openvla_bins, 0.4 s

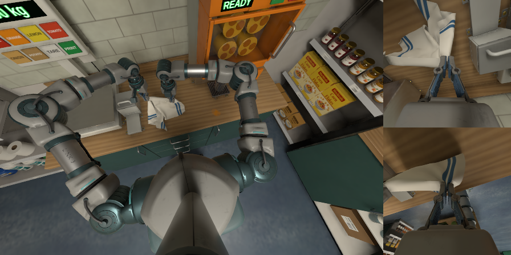R -113 -161 738, -1 35 94, 100 9 -3, 3. L -264 -170 741, 1 36 93, -100 -9 4, 3. Base. Head -16 69. Camera 809, 0 -36 -93

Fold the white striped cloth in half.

100 147 91 128 149 183 12 112 119 102 129 148 182 0 128 128 128 128 128
